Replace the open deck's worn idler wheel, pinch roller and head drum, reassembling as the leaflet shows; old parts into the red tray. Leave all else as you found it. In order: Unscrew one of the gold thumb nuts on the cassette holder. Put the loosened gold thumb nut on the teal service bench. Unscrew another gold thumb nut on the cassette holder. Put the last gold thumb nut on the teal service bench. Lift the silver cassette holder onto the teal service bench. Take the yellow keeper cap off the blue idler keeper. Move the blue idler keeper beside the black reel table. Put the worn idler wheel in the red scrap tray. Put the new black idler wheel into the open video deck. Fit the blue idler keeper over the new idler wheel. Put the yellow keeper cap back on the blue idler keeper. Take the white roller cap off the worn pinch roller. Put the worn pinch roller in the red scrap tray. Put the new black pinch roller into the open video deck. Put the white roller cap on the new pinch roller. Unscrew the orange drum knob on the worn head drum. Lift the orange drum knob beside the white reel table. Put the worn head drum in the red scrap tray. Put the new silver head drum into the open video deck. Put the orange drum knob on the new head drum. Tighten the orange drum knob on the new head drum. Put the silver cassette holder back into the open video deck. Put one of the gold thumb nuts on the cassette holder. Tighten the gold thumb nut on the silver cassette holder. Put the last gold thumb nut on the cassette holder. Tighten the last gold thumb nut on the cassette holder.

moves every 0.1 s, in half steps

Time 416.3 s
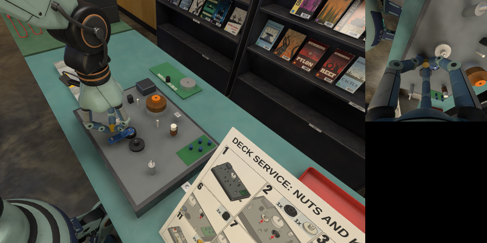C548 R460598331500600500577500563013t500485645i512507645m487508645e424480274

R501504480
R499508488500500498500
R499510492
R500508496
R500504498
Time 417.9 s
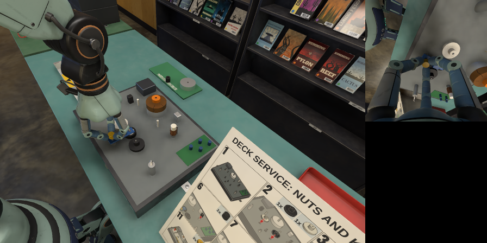C548 R460600327501600500577499563013t500485645i512507645m487508645e423479273

hold
R498502502
hold
R500502500
hold
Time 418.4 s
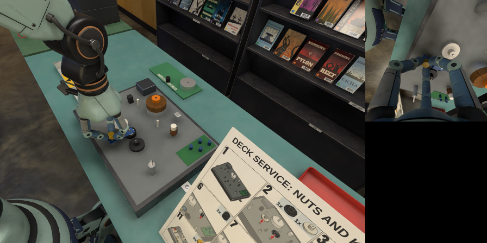C548 R459600327501600500577499563013t500485645i512507645m487508645e423479273

R500502500
R500504500
R500504500
Rt500501500i498499499m503499499
R500502500
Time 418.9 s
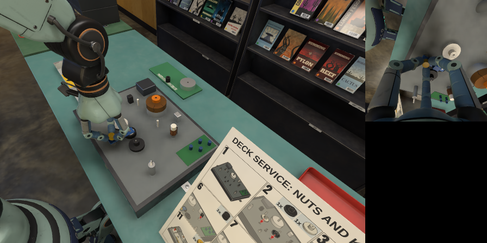C548 R459601327501600500577499563013t500485646i512507645m487508645e424480274

R500504500
hold
R502502500t500502499
R502502500
R500502500
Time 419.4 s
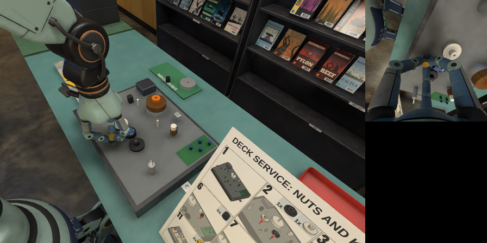C548 R460602327501600500577499563013t500485646i512507645m487508645e424480274

R500504500
R500504500
hold
R500502500
R500504500
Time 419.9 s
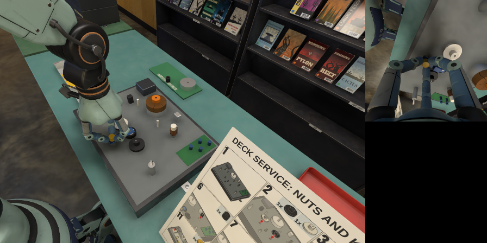C548 R460602327501600500577499563013t500485646i512507645m487508645e424480275

hold
R500500500
Rt500502499i497499499
hold
Rm502498499
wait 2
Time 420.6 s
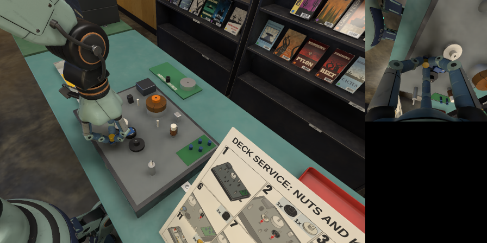C548 R460603327501600500577499563013t500485646i512507645m487508645e424480275

hold
Rt500506498i494497497m506496497
Rt500508497i491495496m509495496
hold
R500500500
Ri492495495m508494495
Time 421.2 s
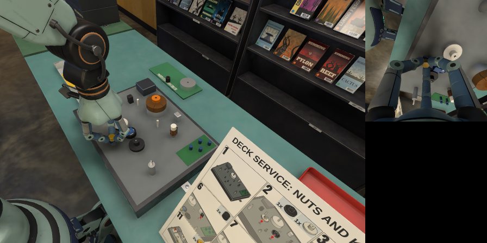C548 R459603327501600500577499563011t500486646i511506645m488508645e424480275

hold
hold
hold
Rt500508496i492496496m509494495
R500502500
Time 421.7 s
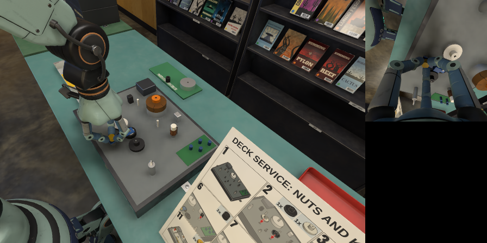C548 R459603327501600500577499563010t500486646i510505645m488507645e424480275

Rt500509496i491496496
Rm509493495
Ri490496495
Rt500509495m510493494
R500502500
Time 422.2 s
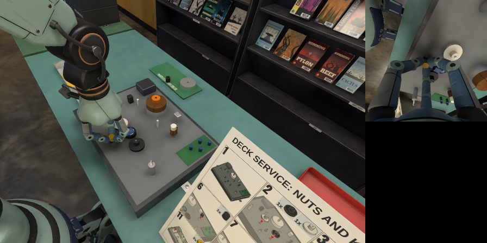C548 R459603327501600500577499563010t500487645i510506645m488507645e425480275

Ri490495494m511492493
R502502500
Ri489494494
R500502500t500510495m512492493
Ri488495494
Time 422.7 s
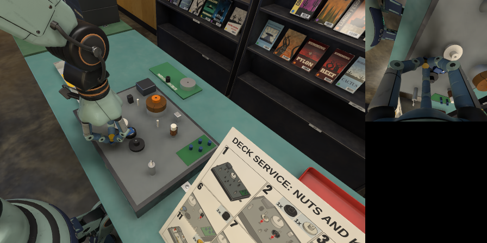C548 R459603327501600500577499563009t500487645i510505645m488507645e425480275

hold
hold
R502504500
hold
hold
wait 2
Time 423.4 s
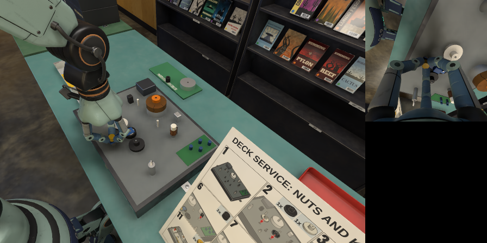C548 R459603327501600500577499563009t500487645i510505645m489507645e425480275

hold
R500504500
hold
hold
hold
R502506498
hold
hold
hold
hold
hold
R502508498
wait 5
R502506500
R502504500
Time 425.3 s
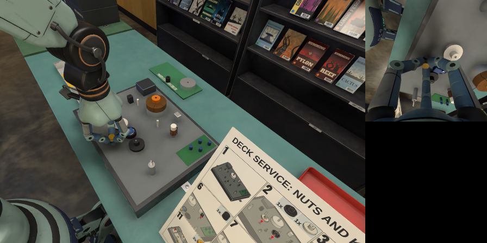C548 R459603327501600500577499563009t500487645i510505645m489507644e425480275

R502500500
R502498500t500508496i491497495m508493495
R502498500t500503499i497499499m503498499
R502496500t500499500i501500500m499500500
Rt500497500i502501500m498502500
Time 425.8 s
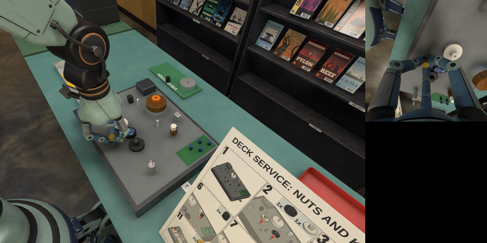C548 R460603327501600500577499563012t500485646i512506645m488508645e425480275

R500498500t500496499i503502499m496502499
Rt500494500i506505500m494503500
Rt500494501i507505501m495503501
Ri505504502m496502502
hold
